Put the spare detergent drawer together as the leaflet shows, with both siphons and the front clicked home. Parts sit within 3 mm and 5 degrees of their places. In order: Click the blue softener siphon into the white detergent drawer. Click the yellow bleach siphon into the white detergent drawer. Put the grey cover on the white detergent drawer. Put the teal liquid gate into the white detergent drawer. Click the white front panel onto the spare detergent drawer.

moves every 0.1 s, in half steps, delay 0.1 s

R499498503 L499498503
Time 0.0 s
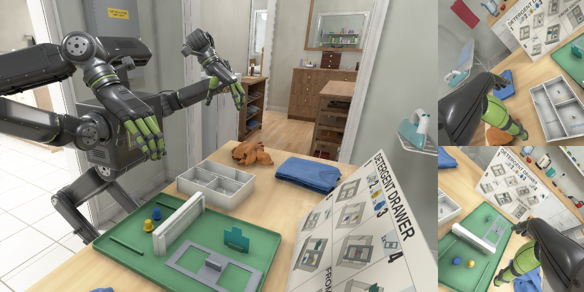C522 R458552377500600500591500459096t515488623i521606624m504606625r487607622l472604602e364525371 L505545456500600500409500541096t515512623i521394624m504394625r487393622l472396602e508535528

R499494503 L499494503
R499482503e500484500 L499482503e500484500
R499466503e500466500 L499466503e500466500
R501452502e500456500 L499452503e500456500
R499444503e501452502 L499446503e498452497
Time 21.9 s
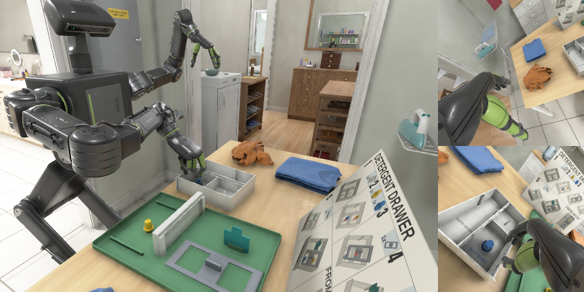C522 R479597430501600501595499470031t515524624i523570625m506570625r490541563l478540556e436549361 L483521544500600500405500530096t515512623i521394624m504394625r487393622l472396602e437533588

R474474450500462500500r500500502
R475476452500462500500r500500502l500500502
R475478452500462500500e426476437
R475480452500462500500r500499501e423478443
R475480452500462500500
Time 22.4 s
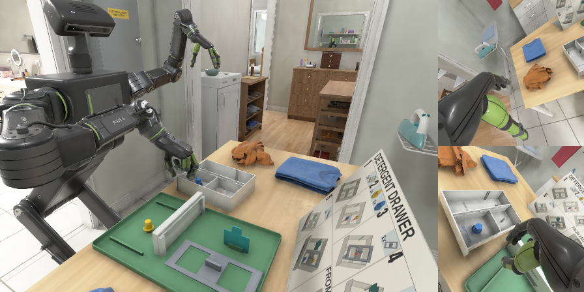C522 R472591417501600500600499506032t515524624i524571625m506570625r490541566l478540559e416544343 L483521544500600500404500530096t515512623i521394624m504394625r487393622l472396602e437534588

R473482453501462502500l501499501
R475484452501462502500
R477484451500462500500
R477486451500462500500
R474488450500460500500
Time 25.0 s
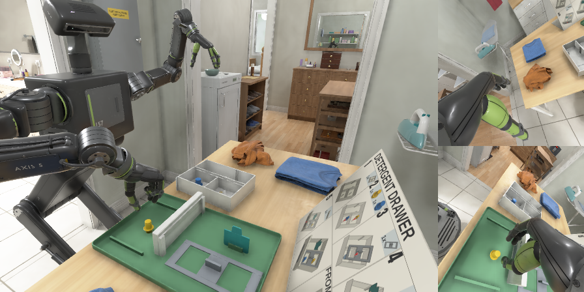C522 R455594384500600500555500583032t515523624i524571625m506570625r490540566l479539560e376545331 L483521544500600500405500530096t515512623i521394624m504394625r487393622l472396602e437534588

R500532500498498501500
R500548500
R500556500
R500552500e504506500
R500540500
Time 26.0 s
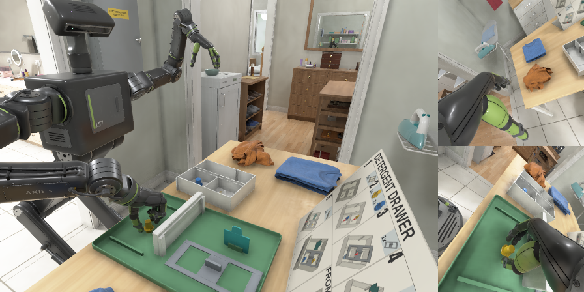C522 R455611384500600500555501584032t515523624i524571625m506570625r490540566l479539560e378548331 L483521544500600500404500530096t515512623i521394624m504394625r487393622l472396602e437534588

Rt500505500i500496500m500496500
hold
Rt500505500i500496500m500496500
Rt500504500i500496500m500496500
Rt500504500i500496500m500496500
Rt500504500i500496500m500496500
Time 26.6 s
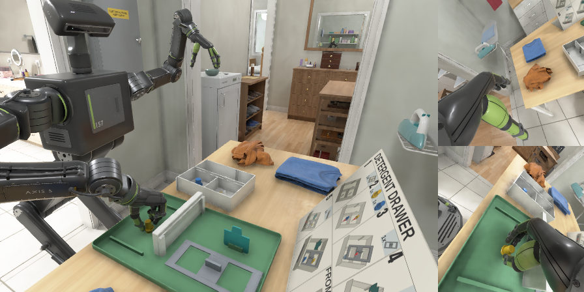C522 R455611384500600500555501584017t515531624i524564625m506563625r490540566l479539560e378548331 L483521544500600500405500530096t515512623i521394624m504394625r487393622l472396602e437534588

Rt500504500i500496500m500496500
Rt500504500i500496500m500496500
Rt500502500i500495500m500496500
Rt500499500i500495500m500501500
Ri500495500
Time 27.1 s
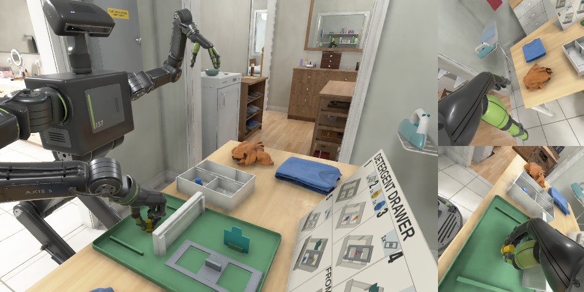C522 R455611384500600500555501584012t515532625i524558626m506560626r490540566l479539560e378548331 L483521544500600500405500530096t515512623i521394624m504394625r487393622l472396602e437534588

Rt500504499i500499500m500499500
Rt501510498i499499499m500496499r500500499l500501499
Rm500495499r500500497l501500497
Rt501507498
R499496498t501507498i500496499m500495498r500500497l500500497
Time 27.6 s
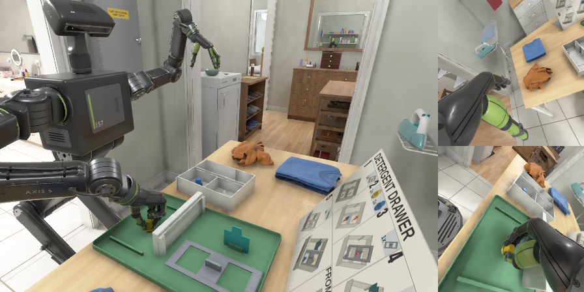C522 R455611384500600500555501584010t515535625i523558625m506561626r490540564l479539557e378548331 L483521544500600500404500530096t515512623i521394624m504394625r487393622l472396602e437534588

R499486498t500508498r500500497l500500497
R501472502500502500500r500500497
R508458507500510500500r500500497l501501498
R519450515500520500500
R532450526500530500500m500495498r500501498l500501498
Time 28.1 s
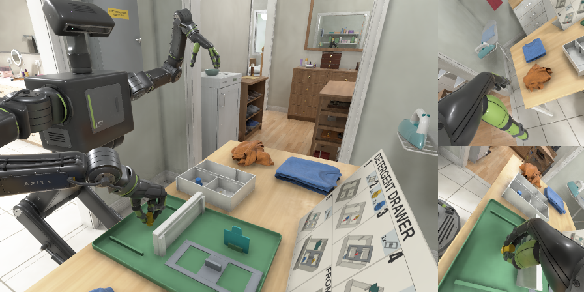C522 R457603386500600500561500579009t515535625i524557625m506561626r490540560l479540554e378547331 L483521544500600500404500530096t515512623i521394624m504394625r487393622l472396602e437534588

R540456533500536500500r500501498
R546464537500538500500t501509497l500501498
R546468537500540500500m500494498r500501498
R545472535502540499500l500501499
R544474536502540499500i499496498r499501499
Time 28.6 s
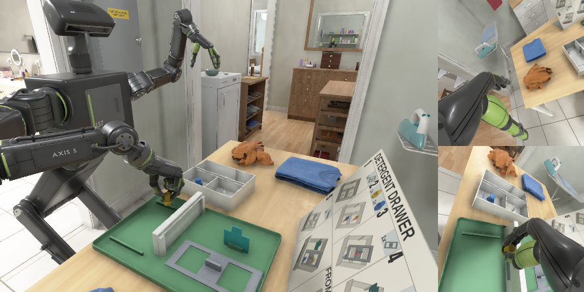C522 R469593395499600500585501553009t515535624i524557625m506561626r491541557l479541551e392545333 L483521544500600500404500530096t515512623i521394624m504394625r487393622l472396602e437534588

R541478535500540500500m500494497r499501499e564486519
R541480535499538498500t501510497m500493497r499502499
R543482534499538498500t501511497
R543484534500540500500
R543486534500540500500
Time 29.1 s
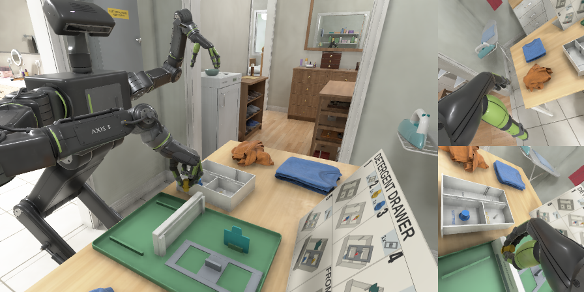C522 R482589405499600500598501519009t515535624i524557625m507560625r490543556l478542551e410542340 L483521544500600500404500530096t515512623i521394624m504394625r487393622l472396602e436533588

R543486534500538500500
R544488536500538500500t501511496
R545492535499540498500
R544496538499540498500e568488561
R545500540500538500500
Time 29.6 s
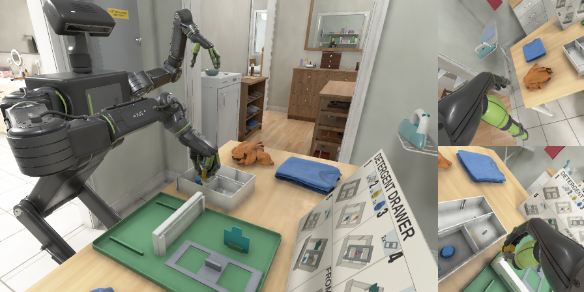C522 R496586416499600500598501478009t515535624i524557625m507560626r490543556l478542551e429540353 L483521544500600500404500530096t515512623i521394624m504394625r487393622l472396602e436534588

R547506539500538500500
R545516535499538498500
R538528530499534498500
R529536525501528497500
R515534515502522499500
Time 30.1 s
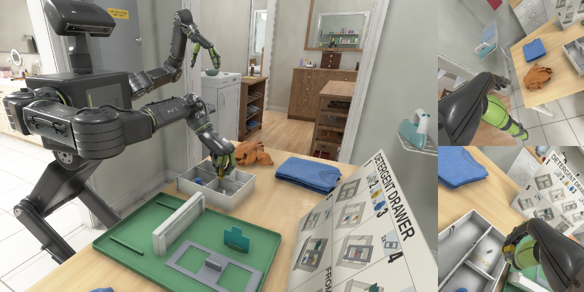C522 R506593424500600500587500451009t515535624i524557625m507560626r490543556l478542551e443543371 L483521544500600500404500530096t515512623i521394624m504394625r487393622l472396602e437533588

R505526504500514500500
R500514500
R497504499499502498500
hold
hold
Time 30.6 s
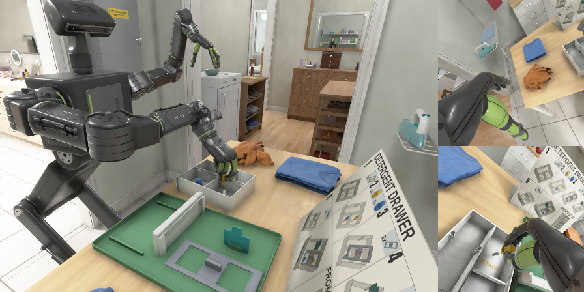C522 R507597425500600500583500445009t515535624i524557625m507560626r490543556l478542551e444545373 L483521544500600500405500530096t515512623i521394624m504394625r487393622l472396602e437533588

hold
Rt501511497m499492496
hold
R497496499
hold
hold
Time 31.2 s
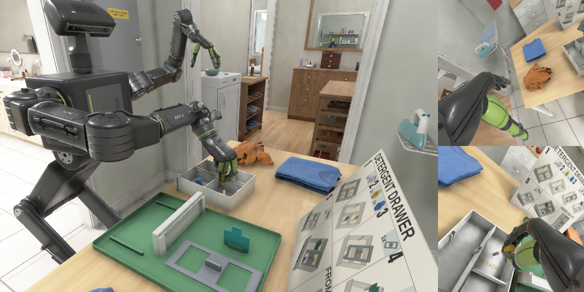C522 R507596425500600500584500445009t516535624i524557625m506560625r490543556l478542551e444545373 L483521544500600500404500530096t515512623i521394624m504394625r487393622l472396602e437533588

hold
R498510501499500503500
R499522503497500504500
R498528501e505504509
R497526499e503504505
R497520499e499514503
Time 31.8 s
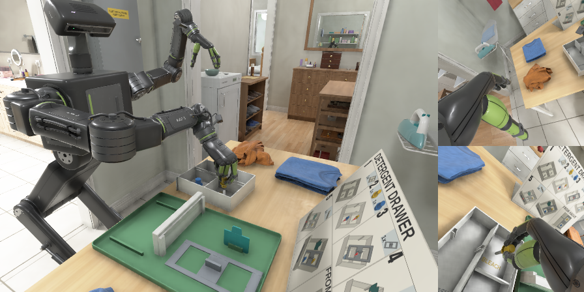C522 R507601425498600498584501445009t516535624i524557625m506560625r490543556l478542551e445547375 L483521544500600500404500530096t515512623i521394624m504394625r487393622l472396602e437534588

R499516498e498514501
Re502502504
hold
R497496499
hold
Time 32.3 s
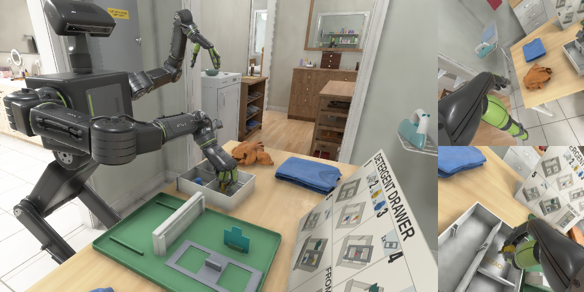C522 R507605425498600499584501445008t516535624i524557625m506560625r490543556l478542551e445548375 L483521544500600500404500530096t515512623i521394624m504394625r487393622l472396602e437533588

R497500499
R497508499
R499518498
R499522498
R497522499
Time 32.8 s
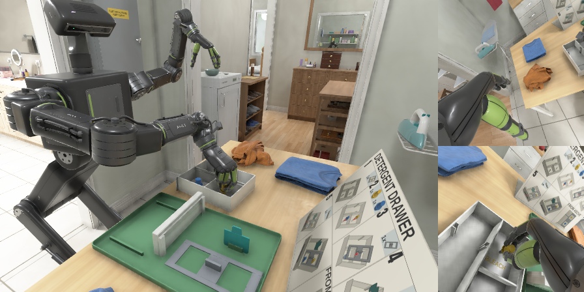C522 R507607425498600499584501445008t516535624i524557625m506559625r490543556l478542551e445550375 L483521544500600500405500530096t515512623i521394624m504394625r487393622l472396602e437533588

R497518499
R497514499
R497514499
R497518499t499511497m500494498
hold
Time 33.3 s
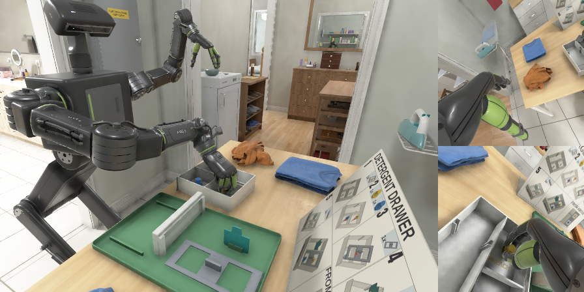C522 R508611425499600499583500445008t516534624i524556624m506559624r490543556l478542551e445552376 L483521544500600500405500530096t515512623i521394624m504394625r487393622l472396602e437533588

hold
R495508498
R495502498
R497500499
hold
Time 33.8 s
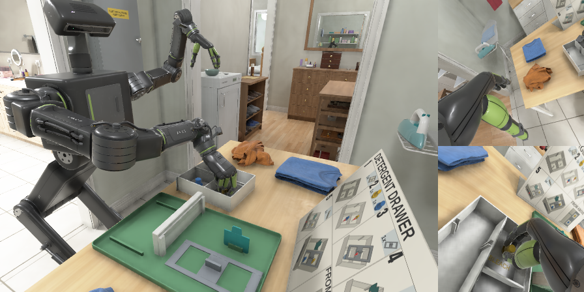C522 R508611425498600499583500445009t515534625i524556624m506560625r490543556l478542551e445552376 L483521544500600500404500530096t515512623i521394624m504394625r487393622l472396602e437533588

hold
Rt500509498i499498500m500495498
R497500499t500503499i500499500m500498499
R497498499t500499500i500501500m500501500
R497494499t500497500i500503500m500503500
R497482499t500495500i500505500m500505500
R496470497500498500500t500491500i500510500m500509500r500498504l500499502
R495456487500490500500t500493499m500506500r500499503l501498505
